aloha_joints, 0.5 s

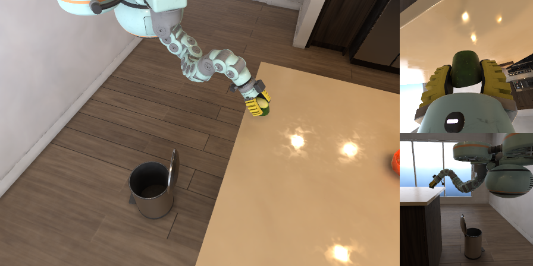R joints -46 21 34 19 59 -34 -1, 744 186 1001, 55 44 -71, -53 84 11, 47. Torso joints 495. Camera 1218 -337 1677, -53 29 -79, 43 90 4
[-0.800, 0.368, 0.588, 0.331, 1.026, -0.591, -0.011, 0.54, 0.495]

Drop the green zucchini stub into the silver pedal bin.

[-0.203, 0.303, 0.529, 0.430, 1.480, -0.594, -0.027, 0.43, 0.495]
